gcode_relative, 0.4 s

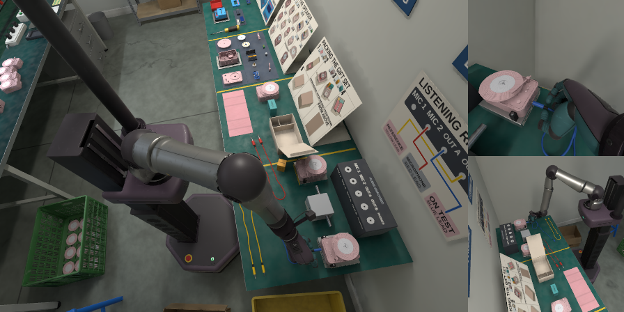R 578 -211 48, 47 12 -87, 24 -97 0, 7, tips 17 31 107, 18 63 108, 7 43 74, -10 40 66, -22 39 59. Base. Camera 402 -338 997, -12 49 -87, 99 4 -11

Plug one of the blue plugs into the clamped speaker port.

G91 G1 X0.0 Y0.0 Z0.0 A0.0 B0.0 C0.0 S0.2
M100 (thumb) 0.0 4.9 0.0
M100 (index) 0.1 -5.0 0.0
